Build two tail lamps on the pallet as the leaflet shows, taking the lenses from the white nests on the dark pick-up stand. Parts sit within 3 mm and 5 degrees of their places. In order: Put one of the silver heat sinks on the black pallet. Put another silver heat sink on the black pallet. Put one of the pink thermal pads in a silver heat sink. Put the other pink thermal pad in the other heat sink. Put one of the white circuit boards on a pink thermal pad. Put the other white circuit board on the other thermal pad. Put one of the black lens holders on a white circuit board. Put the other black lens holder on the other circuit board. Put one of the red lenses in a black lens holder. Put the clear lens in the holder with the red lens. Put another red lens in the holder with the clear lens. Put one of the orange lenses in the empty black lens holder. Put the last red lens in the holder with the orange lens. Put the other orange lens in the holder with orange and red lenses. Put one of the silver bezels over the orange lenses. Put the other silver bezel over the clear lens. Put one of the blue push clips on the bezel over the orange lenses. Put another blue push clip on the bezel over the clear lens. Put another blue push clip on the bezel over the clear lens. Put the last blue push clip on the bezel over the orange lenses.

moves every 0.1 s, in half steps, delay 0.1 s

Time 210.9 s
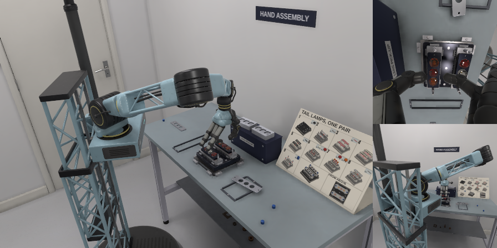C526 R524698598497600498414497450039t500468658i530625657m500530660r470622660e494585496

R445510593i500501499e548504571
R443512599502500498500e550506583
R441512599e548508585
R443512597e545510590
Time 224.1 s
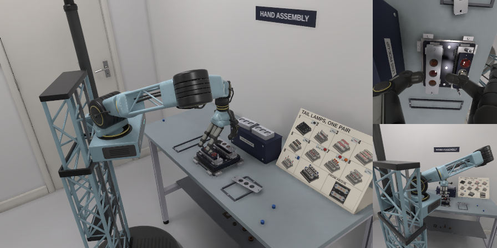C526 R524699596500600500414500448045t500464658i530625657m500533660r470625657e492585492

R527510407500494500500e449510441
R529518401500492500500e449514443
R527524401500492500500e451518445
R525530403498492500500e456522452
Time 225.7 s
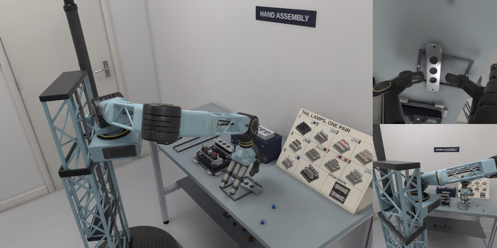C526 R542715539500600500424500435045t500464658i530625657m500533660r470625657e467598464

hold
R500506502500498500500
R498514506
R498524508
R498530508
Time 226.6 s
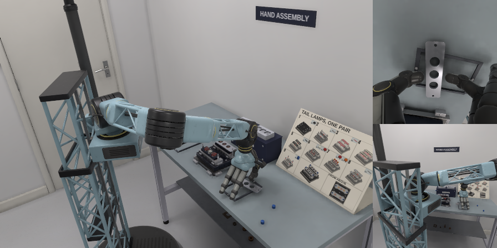C526 R541723541500600500424500435045t500464658i530625657m500533660r470625657e469603464

hold
R500500500
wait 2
Rm500498500
Rt500503500m500495500
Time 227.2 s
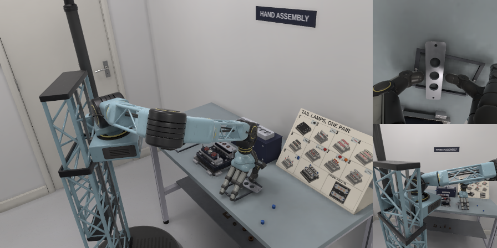C526 R541724541500600500424500435045t500464658i530625657m500533660r470625657e470604464

hold
Rt500503500m500495500
Rt500505500m500495500
Rt500505500m500495500
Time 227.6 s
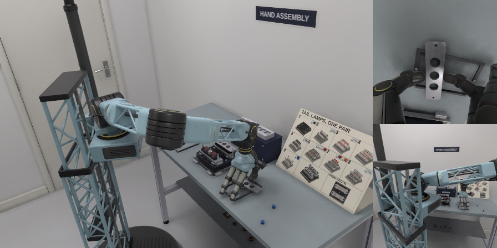C526 R541724541500600500424500435037t500467658i530625657m500527660r470625657e470604464

Rt500505500m500495500
Rt500500499i500499501m500498499r500499501
Rt500501499i500494505m500496498r500496504
R500500500i500493506r500493506
R500494500t500503499i500492506m500495498r500493506
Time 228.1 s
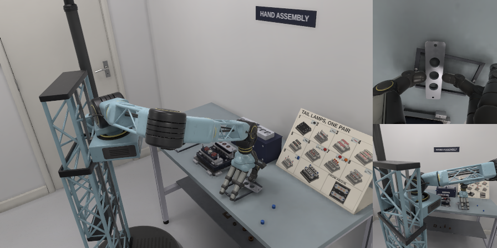C526 R541724541500600500424500435033t500469658i530624657m500526660r470624657e469604464

R500484500i500492506m500496499r500495504
R500472500i500492506r500498502
R500460500i500493505r500499501e488478497
R498456500i500493505e488480497
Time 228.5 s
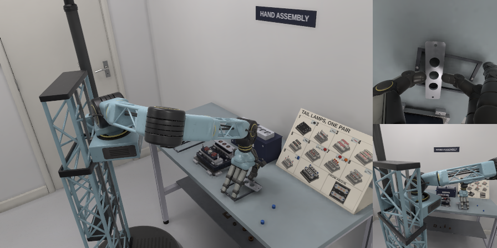C526 R541721541500600500424500435032t500469658i530613666m500524660r470615666e469601465

R498464500e490478499
R500478500e494486500
R500490500
hold
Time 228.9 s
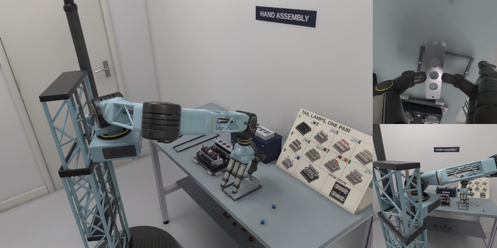C526 R541714541500600500424500435032t500469658i530607671m500525660r470614666e467597464

hold
hold
R496494508i500500499
R489486515i500501499m500497499r500501499
R480474529500502500500t500502499i500503498r500502499
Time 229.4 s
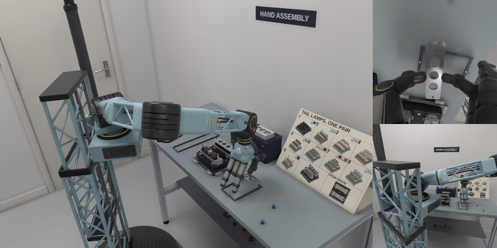C526 R540713541500600500424500435032t500469658i530606671m500525660r470614666e467597464

R470464540500504500500i500504497r500503498
R459454554500506500500i500504497m500498499r500504497e499466512
R453448564500508500500i500504497e499466512
R448454569502508502500i500504498r500502498
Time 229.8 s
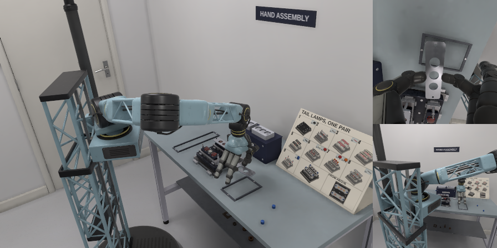C526 R534705549500600500422500437032t500469658i530609668m500525660r470616664e466590466

R446464573502508502500
R442478577500508502500i500502499r500501499e523472527
R440488581500508500500e530480532
R440494583502508502500i500501499r500505496e536486536
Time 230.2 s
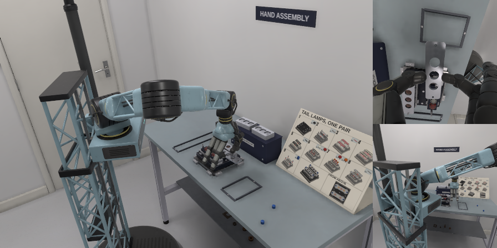C526 R522697565500600500418500442032t500470658i530614666m500525660r470614666e469583472

R440498581502508502500e540488538
R446504573500508502500e544494538
R455510562500506500500e542500536
R468516544502504500500
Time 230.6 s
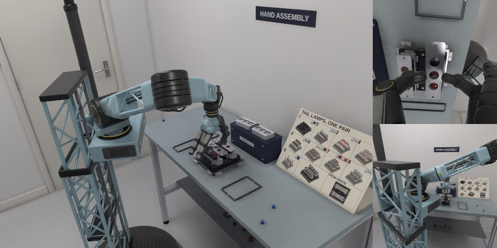C526 R509697581500600499415500448032t500470658i530614665m500525660r470617664e478580480

R481518527
R489516511
R498512504
R500506500
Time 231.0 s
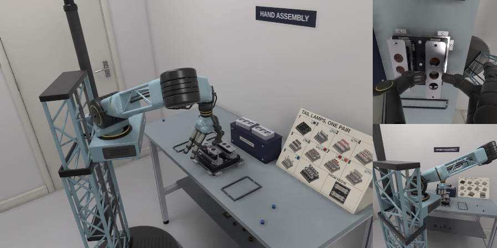C526 R504700588500600500414500449032t500470658i530615665m500525660r470617664e483581485

hold
hold
hold
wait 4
R502502502
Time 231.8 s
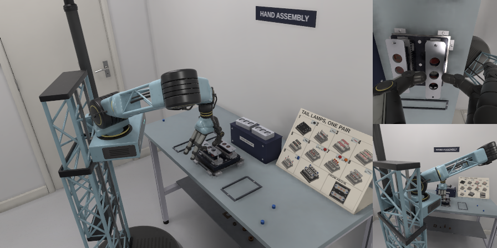C526 R504701588500600500414500449032t500470658i530615665m500525660r470617664e483582485

R502504502
R500504500
R500506500
R500508500
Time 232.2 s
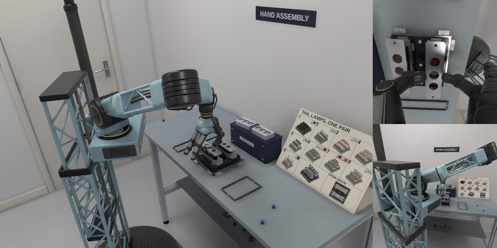C526 R504702588500600500414500449032t500470658i530615665m500525660r470617664e484582485

R500510500
R500510500
R500508500
R500506500
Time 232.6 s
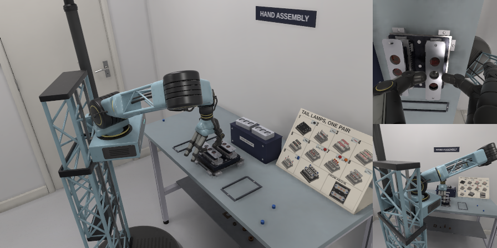C526 R504704588500600500414500449032t500470658i530615665m500525660r470617664e485583486

hold
hold
hold
R500502500t500501500m500499500r500501499
Rt500501500m500499500r500501500
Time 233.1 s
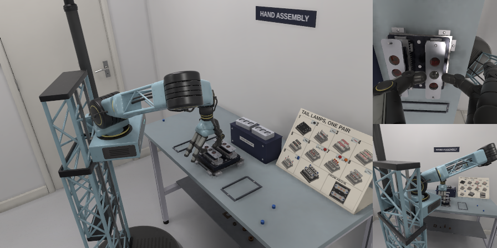C526 R504705588500600500414500449032t500470658i530615665m500525660r470617664e485584486

Rt500499500m500501500
Rr500501499
Rt500498500m500502500r500500501
Rt500498500m500502500r500501500
